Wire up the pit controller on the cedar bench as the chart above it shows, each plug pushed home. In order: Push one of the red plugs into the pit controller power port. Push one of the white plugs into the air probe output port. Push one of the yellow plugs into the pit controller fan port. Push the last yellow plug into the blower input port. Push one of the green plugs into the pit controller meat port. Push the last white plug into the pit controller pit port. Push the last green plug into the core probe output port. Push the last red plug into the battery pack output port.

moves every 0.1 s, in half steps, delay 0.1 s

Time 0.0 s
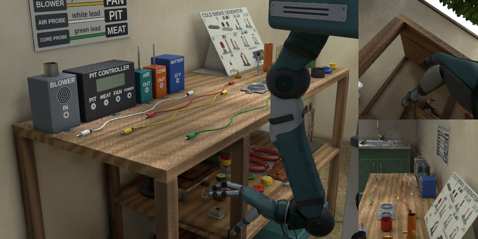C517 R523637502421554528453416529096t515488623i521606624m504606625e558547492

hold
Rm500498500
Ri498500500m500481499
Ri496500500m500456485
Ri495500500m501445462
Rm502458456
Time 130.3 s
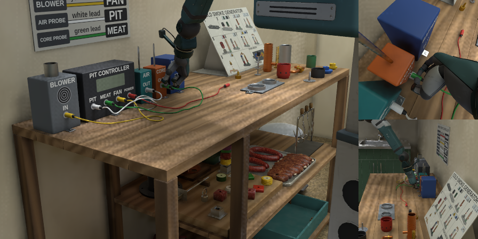C517 R484582620441578482548552570001t518535606i518556608m507545562e536461558

R488496508
R488496510
R489494512
R491496511
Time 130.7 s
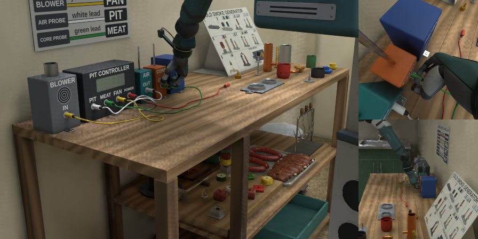C517 R483582621441578482548553570001t517535606i518556609m507545562e536462558

R493498511
R491500511
R490500509
R488498508
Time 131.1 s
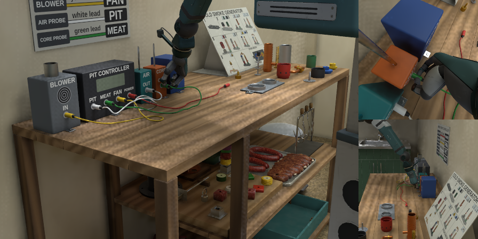C517 R483582621441578482548553570001t517535606i518556609m507545562e536463558

R487496506500500500500
hold
hold
R494500506t502509496i502490495
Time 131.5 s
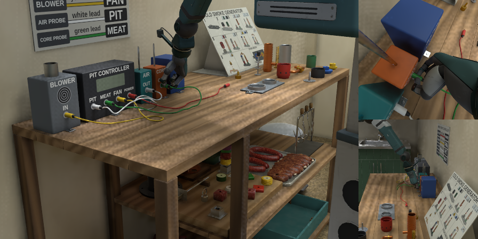C517 R483582621441578482548553570000t517535606i518556609m507545562e536463558

R499502504t500499500i500499500
R501502504500500500500t500498500i500502500
R503502501500502500500t500496500i499505500
R509494501t500491500i499512499m500499503
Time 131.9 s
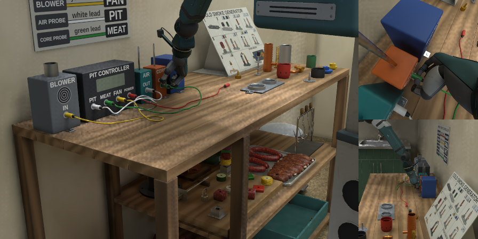C517 R483582622440578482548553570003t516533606i518557609m507545562e536463558

R521480502500502500500t500490501i499511499m500499506
R537460499500504500500t500494500i499507499
R553444496502504499500t501500500i500501500m500500506
R565442498505494496500m500500506
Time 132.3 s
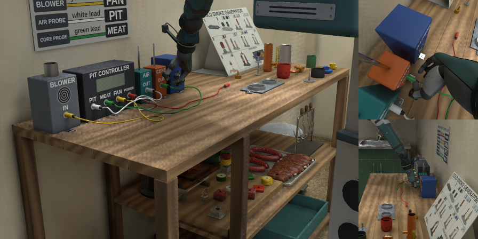C517 R488576621440578484550553569017t516524606i517568608m507544568e538457558

R568450508513480494500
R562468522520464489500m500500503
R553482535524452484500
R549490543527446481500
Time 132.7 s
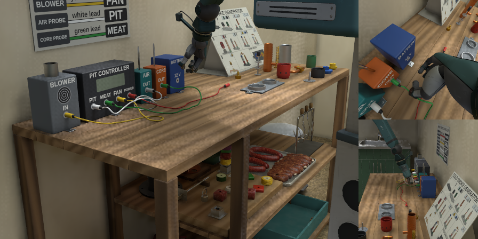C517 R502568624447583483539542582014t517526606i517568608m507544573e545444559

R550492545529446478500
R548494544530448476500
R546498544530450476500
R545502542529450474500
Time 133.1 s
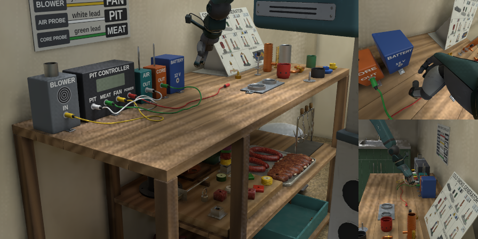C517 R512566633468594485509519598014t517526606i517568608m507544574e551444561

R546504540528450470500
R546506540530452469500
R544512540530454467500
R542514539529454466500
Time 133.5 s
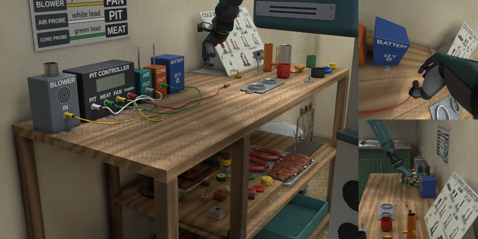C517 R523568642492600498477500597014t517526606i517568608m507544574e555446564

R541514537528454464500
R541518537528456464500
R541520535528458464500
R536518535526462464500
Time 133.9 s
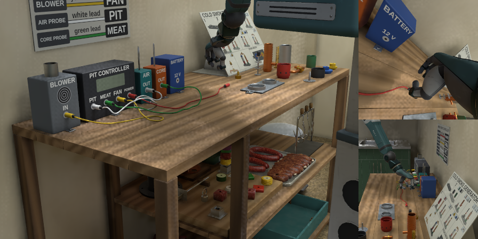C517 R532571651515597519446492584014t517526606i517568608m507544574e558451566

R531514530525468467500
R527512525521474472500
R523510520516480478500
R517506513510486484500
